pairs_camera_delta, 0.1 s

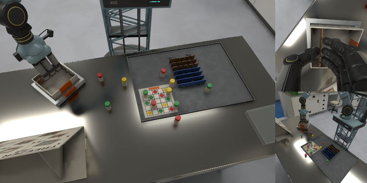R -383 -88 788, 4 54 84, 79 49 -35, 1, tips 0 -14 175, 30 11 178, 0 11 178, -30 11 177. Camera 1583, 0 -51 -86

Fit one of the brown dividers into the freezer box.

position x=+0 y=+0 z=+0 grip=+5 thumb thumb_x=+0 thumb_y=-3 thumb_z=+0 index index_x=+0 index_y=+3 index_z=+0 middle middle_x=+0 middle_y=+3 middle_z=+0 ring ring_x=+0 ring_y=+3 ring_z=+0
